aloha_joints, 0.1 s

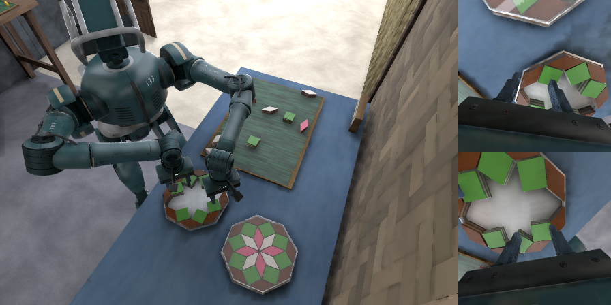R joints 117 18 -114 101 -66 71 90, 419 -36 62, 0 0 -100, -29 -96 0, 54. L joints 99 15 -98 69 -80 88 38, 545 56 63, 1 0 -100, -27 -96 0, 54. Torso joints 255. Base. Camera 910 -189 902, -48 36 -80, 60 80 0
[1.736, 0.253, -1.710, 1.209, -1.389, 1.532, 0.669, 0.49, 2.042, 0.307, -1.997, 1.762, -1.157, 1.247, 1.579, 0.49, 0.255, 0.000, 0.000, 0.000]

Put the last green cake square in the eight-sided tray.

[1.742, 0.368, -1.719, 1.237, -1.394, 1.540, 0.687, 0.49, 1.996, 0.250, -1.972, 1.617, -1.154, 1.290, 1.406, 0.49, 0.255, 0.000, 0.000, 0.000]
